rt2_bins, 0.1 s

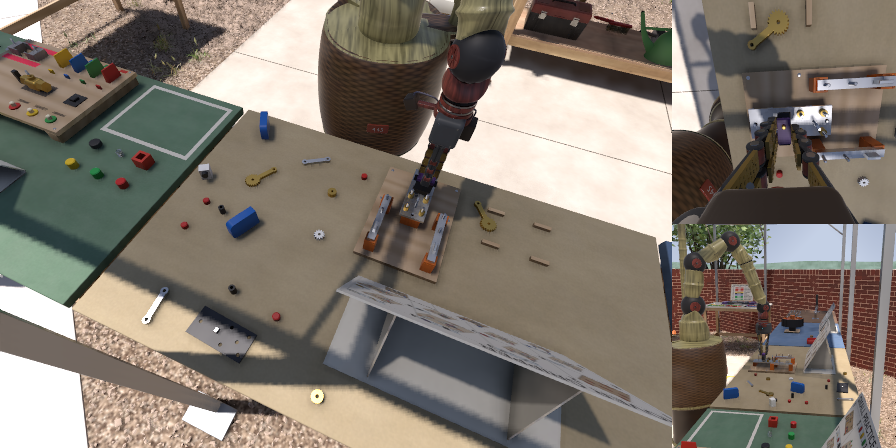R 429 106 944, 0 0 -100, 94 -33 0, 19. Base. Camera 950 -89 1501, -55 -1 -83, -7 100 4

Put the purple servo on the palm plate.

0 128 127 128 128 128 128 237 128 128 128
